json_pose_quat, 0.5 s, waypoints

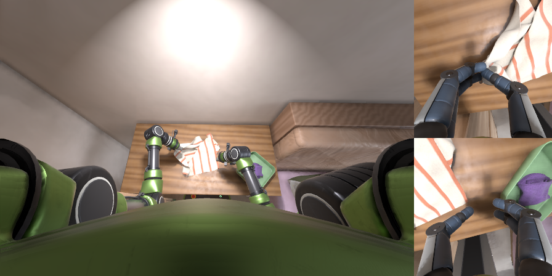R 330 -125 921, 6 -16 -99, -11 -98 15, 34, tips 0 -25 144, 12 26 146, -12 27 146. L 419 200 929, 14 0 -99, -34 -94 -5, 0, tips 0 5 142, 12 -3 143, -12 -7 145. Base. Head 0 66. Camera 91 0 1821, 41 0 -91, 0 -100 0
{"right": {"position": [0.330, -0.125, 0.921], "rotation": [0.078, 0.995, -0.054, 0.036], "gripper": 0.034, "thumb": [0.000, -0.025, 0.144], "index": [0.012, 0.026, 0.146], "middle": [-0.012, 0.027, 0.146]}, "left": {"position": [0.419, 0.200, 0.929], "rotation": [0.011, -0.982, 0.176, -0.069], "gripper": 0.000, "thumb": [0.000, 0.005, 0.142], "index": [0.012, -0.003, 0.143], "middle": [-0.012, -0.007, 0.145]}, "base": [0.000, 0.000, 0.000], "head": [0.000, 1.152]}

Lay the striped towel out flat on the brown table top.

{"right": {"position": [0.326, -0.041, 0.831], "rotation": [0.001, 0.994, 0.109, 0.001], "gripper": 0.038, "thumb": [0.000, -0.027, 0.145], "index": [0.012, 0.027, 0.147], "middle": [-0.012, 0.026, 0.147]}, "left": {"thumb": [0.000, -0.010, 0.134], "index": [0.012, 0.007, 0.138], "middle": [-0.012, 0.007, 0.138]}, "head": [0.001, 1.151]}
